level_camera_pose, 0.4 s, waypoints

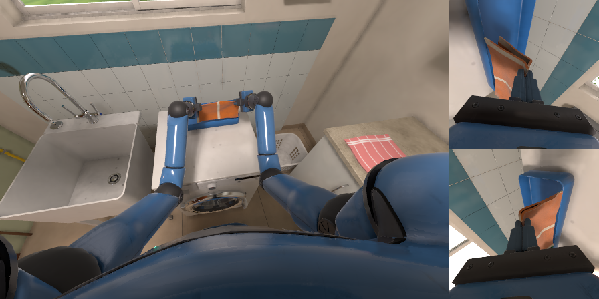R 65 535 649, -42 59 69, 11 79 -61, 5. L -138 536 614, 17 59 79, -11 -78 61, 4. Base. Camera 1574, 0 84 54, 100 0 0
R516634412458559569511579439005 L465634403517559579489422561004 B500500500

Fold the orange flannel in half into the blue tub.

R511632421458556571510581443007 L460633411516556581489419558000
